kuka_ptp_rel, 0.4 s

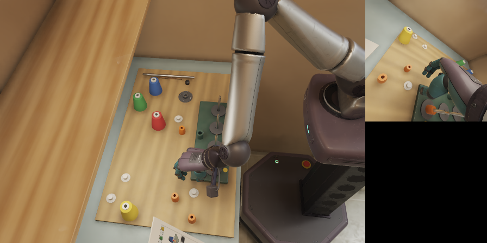R joints 4 57 50 113 71 -59 -55, 484 220 894, 0 0 -100, 98 -19 0, 32, tips 15 23 124, 24 70 125, 7 70 125, -10 40 65, -22 40 58. Torso joints 745. Base. Camera 420 578 1758, 11 -54 -83, -99 -13 -5

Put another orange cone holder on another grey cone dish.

PTP_REL {A1 -0.74, A2 4.86, A3 -2.19, A4 -7.45, A5 -6.14, A6 9.98, A7 -12.39}
GRIP(32.3)
SET_little({little_x -0.3, little_y -1.0, little_z 0.8})
